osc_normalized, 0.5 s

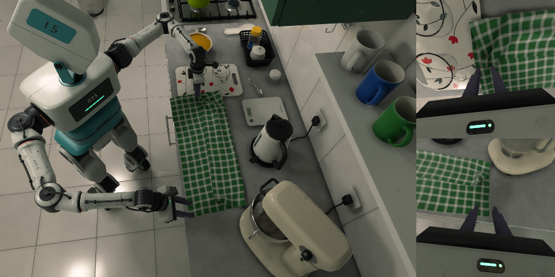R 687 -60 69, 43 44 -79, 71 -70 0, 40. L 330 448 68, -1 0 -100, 74 -67 -1, 30. Camera 898 -325 1237, -26 43 -86, 80 59 5

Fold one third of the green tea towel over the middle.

[0.000, 0.000, 0.000, 0.000, 0.000, 0.000, 0.38, -0.336, -0.501, 0.050, -0.065, 0.059, -0.002, 0.37]
